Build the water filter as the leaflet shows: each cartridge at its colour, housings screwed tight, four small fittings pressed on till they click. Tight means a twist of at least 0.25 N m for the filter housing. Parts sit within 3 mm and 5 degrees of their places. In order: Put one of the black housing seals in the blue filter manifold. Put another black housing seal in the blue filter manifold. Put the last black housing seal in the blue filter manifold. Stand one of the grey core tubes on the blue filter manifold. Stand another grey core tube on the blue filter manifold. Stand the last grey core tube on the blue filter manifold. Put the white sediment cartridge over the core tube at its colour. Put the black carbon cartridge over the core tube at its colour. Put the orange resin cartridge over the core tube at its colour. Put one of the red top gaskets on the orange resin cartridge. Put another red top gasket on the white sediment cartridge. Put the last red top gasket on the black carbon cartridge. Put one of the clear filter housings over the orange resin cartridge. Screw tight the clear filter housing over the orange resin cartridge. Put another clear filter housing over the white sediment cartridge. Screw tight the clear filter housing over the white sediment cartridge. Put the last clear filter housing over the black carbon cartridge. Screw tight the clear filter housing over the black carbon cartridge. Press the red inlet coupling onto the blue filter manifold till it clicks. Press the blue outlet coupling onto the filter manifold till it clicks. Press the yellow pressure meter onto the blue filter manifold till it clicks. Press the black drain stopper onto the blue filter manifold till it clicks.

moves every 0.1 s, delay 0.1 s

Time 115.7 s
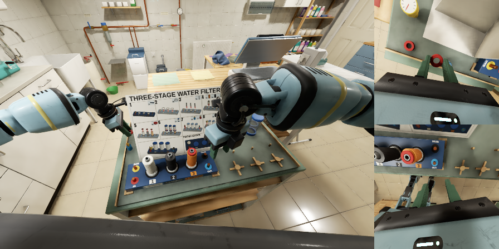C545 R528589308500600500588500548042e604535295 L430613351524597509534500406031e376550281 E503545

L513479456
L516483453
L520483454
L527483457
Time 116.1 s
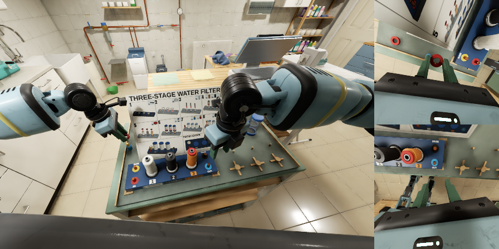C545 R528589308500600500588500548042e604535295 L436602334524597509534501406031e370546273 E503545

L534482462e503491504
L538483468e509490513
L540486471e514491519
L541491474
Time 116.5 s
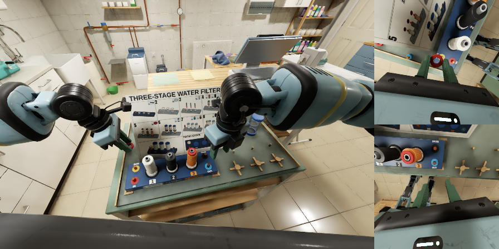C545 R528589308500600500588500548042e604535294 L451594316524597509534500406031e371541275 E503545

L538496478
L526505486
L512511493
L504510498
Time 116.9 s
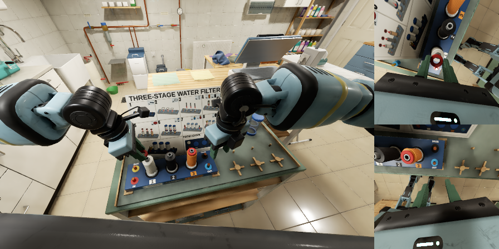C545 R527588308500600500588500548042e604535294 L465594308524597509533500406031e377541283 E503545

hold
L500501501
hold
hold
hold
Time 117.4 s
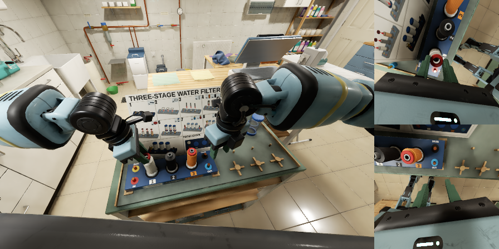C545 R528588308500600500588500548042e604535294 L466596308525597508533500406031e378542283 E503545

hold
L500501500
L501503500
L501505500
L501506500
L501506500
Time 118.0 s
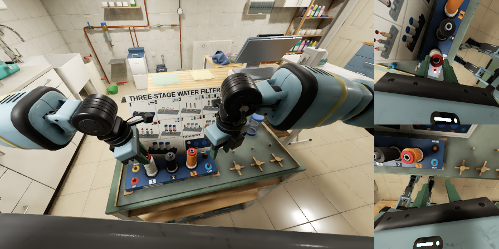C545 R528588308500600500588500548042e604535294 L466597308524597508533500406031e378543283 E503545

L501505500
L500505500
L500504500
hold
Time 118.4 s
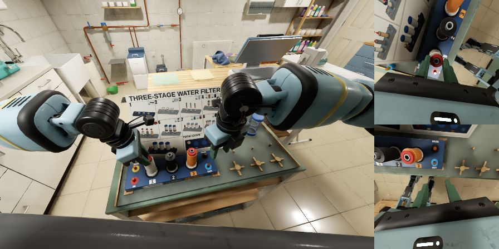C545 R528588308500600500588500548042e604535294 L466599308524597508533500406031e378544283 E503545

hold
hold
L500500499500500500514
L500500499500500500511
L500500500
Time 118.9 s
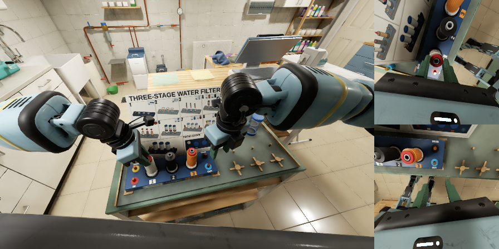C545 R528588308500600500588500548042e604535294 L466600308524597508533500406044e378544283 E503545

hold
L500494501
L499484501
L490481508500500501507
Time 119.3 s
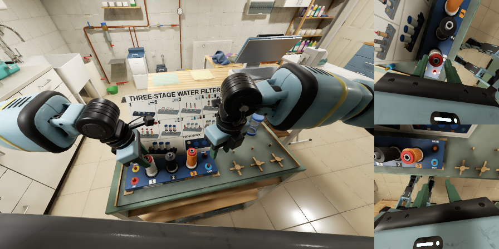C545 R528588308500600500588500548042e604535294 L466599308524597508533500406042e378544283 E503545

L475486519499500503500
L463496527498500504500e487495485
L457506532498500504500
L456512534499500504500
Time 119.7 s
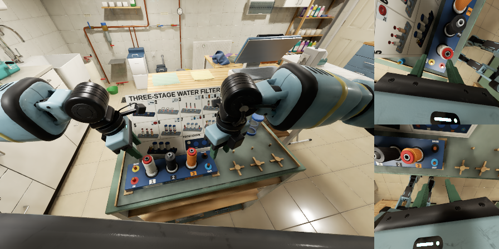C545 R528589308500600500588500548042e604535294 L454594316521598507533500406049e373541278 E503545

L455514533499500504500
L456513533499500504500
L457513533499500504500
L459513535499500505500e503501504
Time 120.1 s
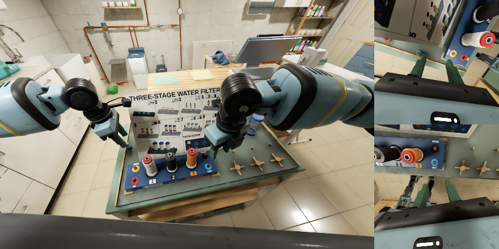C545 R528589308500600500588500548042e604535295 L437599329516599505533499406049e371543275 E503545

L462513539499500505500e508500511
L471513545499500505500e516502520
L480514550499500504500e525504529
L494512553500500504500e535504536
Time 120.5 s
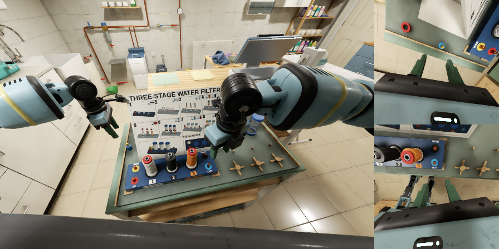C545 R528589308500600500588500548042e604535295 L421604345510599502533499406049e374544279 E503545

L509513551500500505500e544505539
L519518546500500505500e550508539
L520528540499500505500
L514534529499500504500
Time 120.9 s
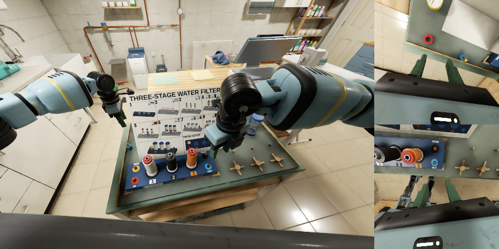C545 R528589308500600500588500548042e604535295 L422611367504600500533499406049e392547295 E503545

L508531516
L503522506501500502500
L501512502
hold
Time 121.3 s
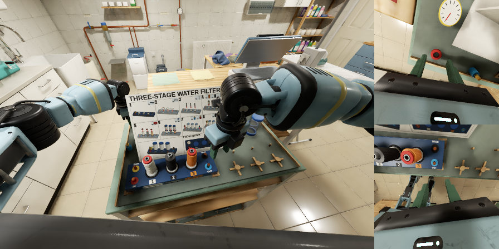C545 R528589308500600500588500548042e604535294 L426623375500600499533499406049e405554302 E503545

hold
hold
hold
L501509501
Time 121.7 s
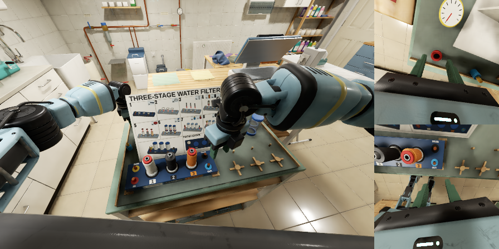C545 R528589308500600500588500548042e604535294 L426624375500600499533499406049e406554302 E503545

L501518501501499499500
L501519500
L499514501
L500508500
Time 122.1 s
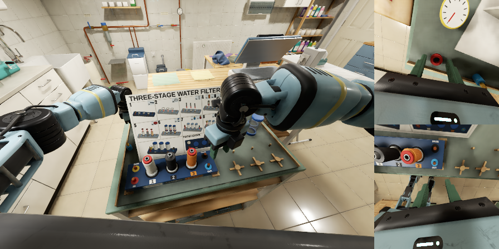C545 R528589308500600500588500548042e604535294 L426630375500600500534500406049e407557302 E503545

L500504500
hold
L500501500
hold
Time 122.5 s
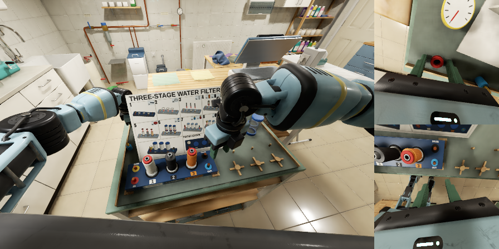C545 R528589308500600500588500548042e604535295 L426632375500600500534500406049e408559303 E503545

L500500500500500500475
L500500500
hold
hold
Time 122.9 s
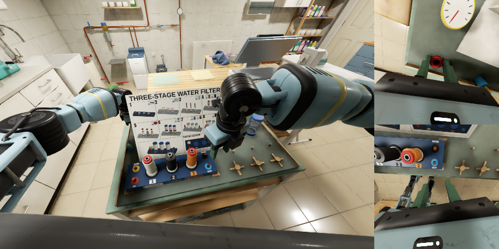C545 R528589308500600500588500548042e604535295 L426632375500600500534500406031e408559302 E503545

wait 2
L500489499500500500490
L500475498
L500459499e489476499
L501450499e491472499
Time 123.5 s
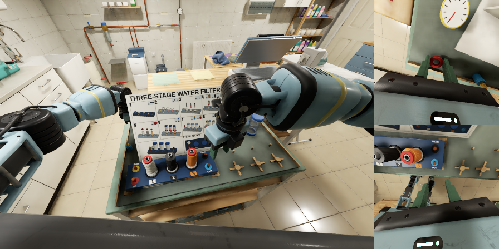C545 R528589308500600500588500548042e604535294 L426627375500600500534500406031e405556302 E503545

L500446500e494472499
L500446500
L499447500
L499447498
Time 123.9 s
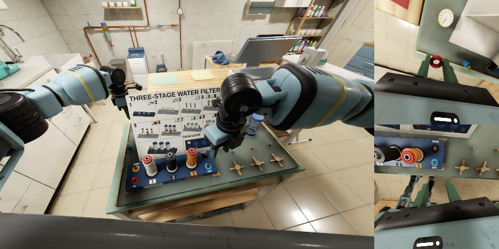C545 R528589308500600500588500548042e604535295 L426605375500600500534500406031e402545301 E503545

L501449491
L505454482e487476491
L508466468
L510480456
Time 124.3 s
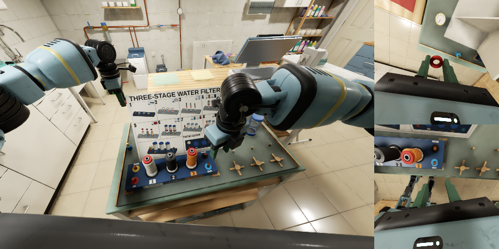C545 R528589308500600500588500548042e604535294 L427583371500600501534500406031e399535299 E503545

L511493449
L513501447499500500500e471499478
L516507448e476500480
L520510450
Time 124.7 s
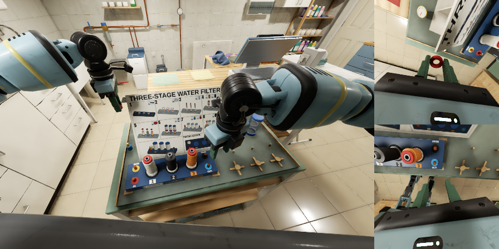C545 R528589308500600500588500548042e604535295 L432578351500600501534501406031e386532289 E503545

L525511455
L531511459
L537511463
L542511467e513499512
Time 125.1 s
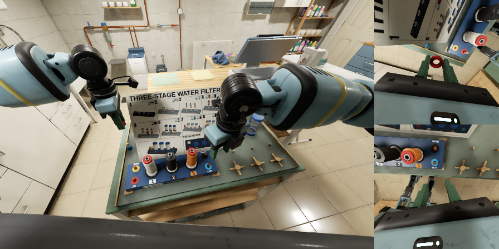C545 R528589308500600500588500548042e604535295 L442582331500600501534501406031e381533285 E503545

L545511472e522497518
L548509477e528497522
L549509481e534499524
L549510484e537501524
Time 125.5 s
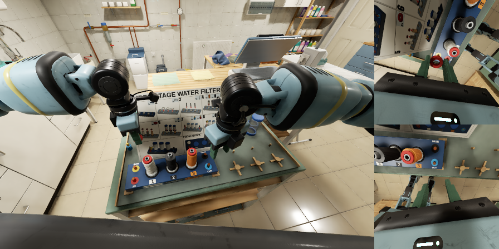C545 R528589308500600500588500548042e604535295 L461586319500600500534501406031e389532292 E503545

L548512486e539502522
L544516488e538505519
L531517492e528507513
L517517496e517509508
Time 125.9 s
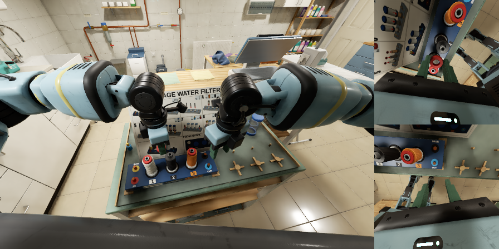C545 R528589308500600500588500548042e604535295 L481592313500600500534500406031e405534302 E503545

L506511499e506506503
L501504500
L499501501
hold
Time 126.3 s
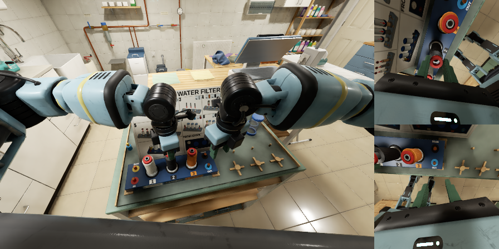C545 R528588308500600500588500548042e604535294 L486596312500600500534500406031e410536304 E503545

hold
hold
L500500500
L501502501
L501504502
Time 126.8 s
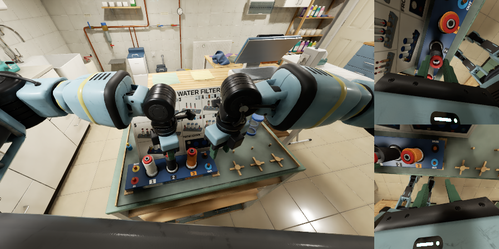C545 R528589308500600500588500548042e604535295 L486597312500600500534500406031e410536304 E503545

L500505501
L499505500
L499506499
L500506499
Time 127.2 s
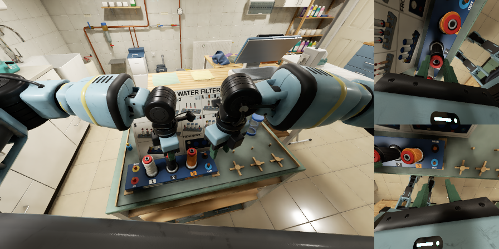C545 R528589308500600500588500548042e604535295 L486599313500600500534500406031e410537304 E503545

L500506500
hold
hold
L500500500
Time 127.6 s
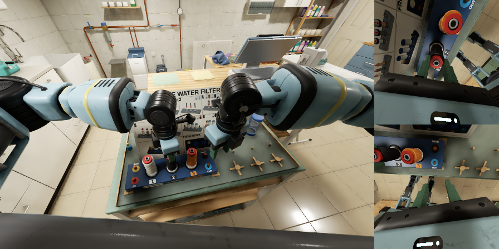C545 R528589308500600500588500548042e604535295 L486601313500600500534500406031e410538304 E503545

hold
hold
L500500500500501500515
L500500500500501500511
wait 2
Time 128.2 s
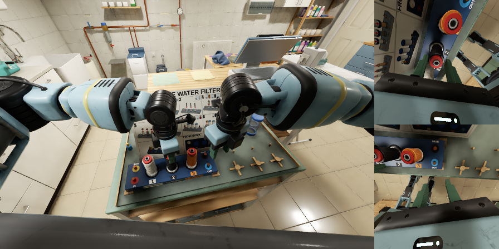C545 R528589308500600500588500548042e604535295 L486601312500600500533500406042e410538304 E503545

R504500503500498500532 L500495500
R511500509500494500500 L500486500
R519500517500489500500 L493480498
R526501525500484500500 L479481493
R529502529500481500500 L466486489
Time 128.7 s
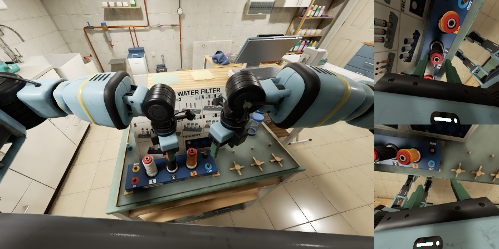C545 R532589312500600500583500555074e607536293 L485596312500600500533500406042e408536304 E503545

R530502530500481500500 L458492484e458494478
R530501530500481500500 L454498483
R530501530500481500500 L454503484
R530502530501481500500 L461509488
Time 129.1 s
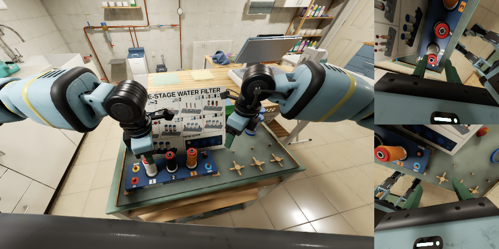C545 R545589325500600499565501576074e613538289 L468592306500600500533500406042e392534294 E503545

R530502529501481499500 L473514492
R530502529500480499500 L486512496
R530503530500480500500 L495506498
R530503530500481500500
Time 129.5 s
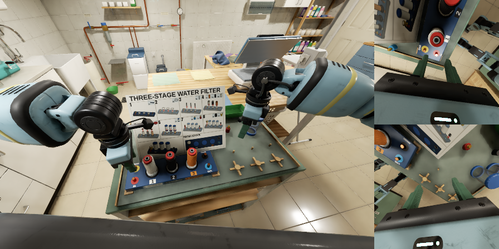C545 R557590338500600499541500591074e616540287 L456596302500600500533500406042e381538286 E503545

R529501530501481500500
R529500530501480500500
R530501530501480500500
R531503530500481499500
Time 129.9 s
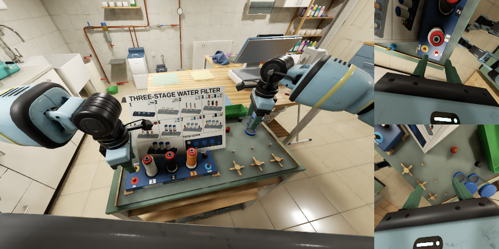C545 R570591351500600500513500599074e615541288 L456597302500600500533500406042e380538285 E503545

R531504530500481499500
R530506529501480500500
R529508527501480500500
R523512521501484499500
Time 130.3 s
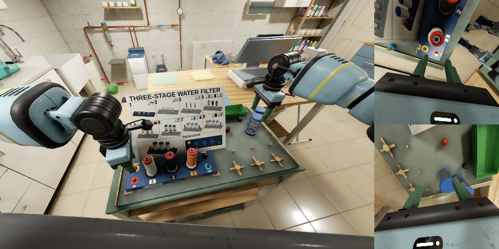C545 R583592363500600500484500599074e610542291 L456597302500600500533500406042e380538285 E503545

R514516513501489499500
R506514506500494500500
R501507502
R500502501
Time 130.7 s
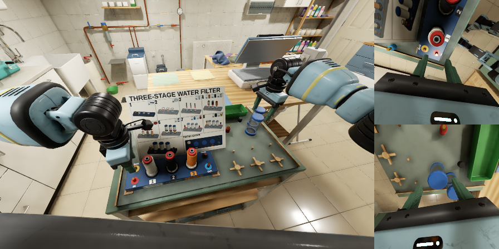C545 R590598370500600499467500594074e605544295 L456597302500600500533500406042e380538285 E503545

hold
hold
hold
R499511501
R499521501501500500500
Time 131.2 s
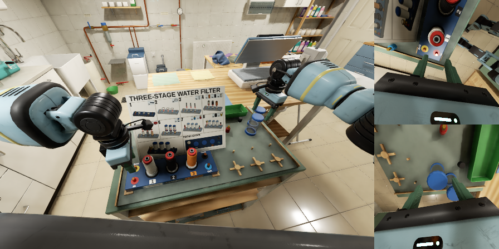C545 R590599370500600500467500594074e605544295 L456597302500600500533500406042e380538285 E503545

R500523501
R501516501500500499472
R500509500
R500504500
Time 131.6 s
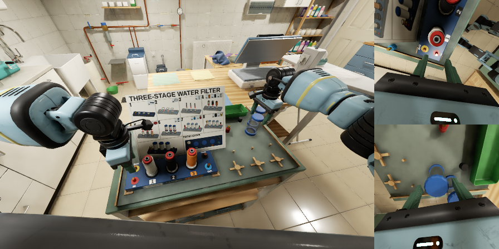C545 R590607370501600500467500594063e604549295 L456597302500600500533500406042e380538285 E503545

hold
hold
R500501500
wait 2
R501491500500497500500
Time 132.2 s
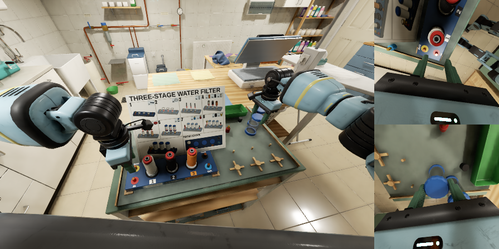C545 R590608370501600500467500594055e604549295 L456597302500600500533500406042e380538286 E503545

R500478499500494500500
R493463497501489501500 L500500500
R485455493500484500500
R476456486500482500500e506476496
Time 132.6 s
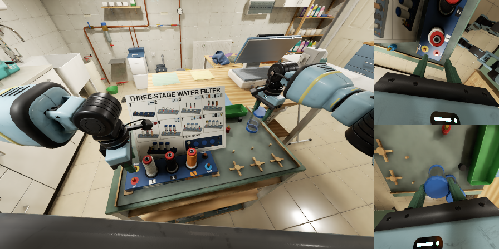C545 R589599370500600501458499591055e605545294 L456597302500600500533500406042e380538285 E503545

R468464481500482500500
R465475477499482500500
R462483475499482500500
R460487473499482500500
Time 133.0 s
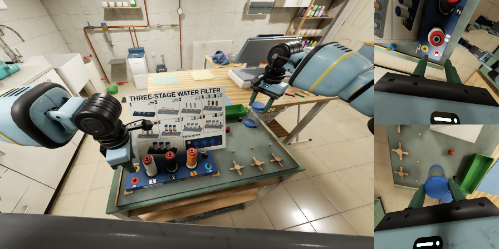C545 R577584362501600501435500576055e608537292 L456597302500600500533500406042e380538286 E503545

R459488473500482501500
R458489474499482501500
R457489475499482500500
R455489475500482500500
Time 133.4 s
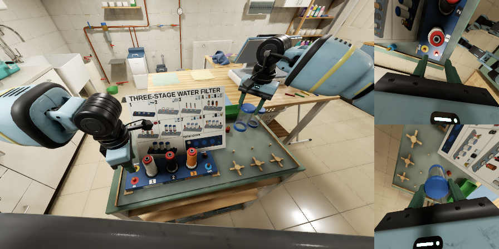C545 R560578351500600501417500556055e608535292 L456597302500600500533500406042e380538286 E503545

R455490474500482500500
R456490474499482500500
R457490474499482500500e481491508
R457489473500482501500e480490508
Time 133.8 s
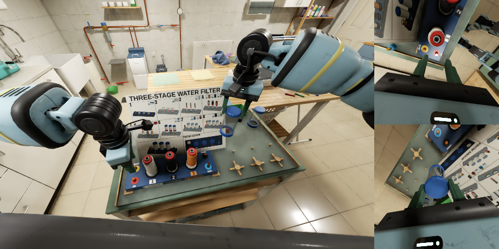C545 R541574340501600501405500532055e602532295 L456597302500600500533500406042e380538286 E503545

R457488473500482501500e478491508
R458490473500482500500
R458491473500482500500
R459496474499482500500
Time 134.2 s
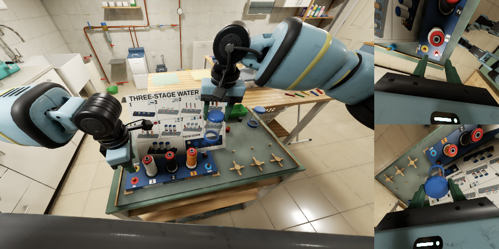C545 R522569328500600501400500505055e592529298 L456597302500600500533500406042e380538286 E503545

R462499477499483500500
R473507484500488500500
R486513491500493500500
R496511496
